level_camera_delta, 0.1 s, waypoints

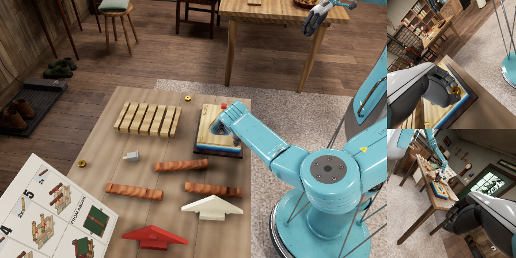R 499 545 1101, -27 94 -20, -76 -34 -56, 12, tips 16 33 125, 21 60 126, 4 60 125. L 150 675 603, -1 100 0, -25 0 -97, 15, tips 16 -32 124, 24 -63 125, 5 -60 125. Base. Camera 748, 0 72 69, 100 -1 0

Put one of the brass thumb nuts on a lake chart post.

R500500500500500500499t501501499i500500500m499500500 L501500500499578500485t503480493i498514496m500507497 B501500500
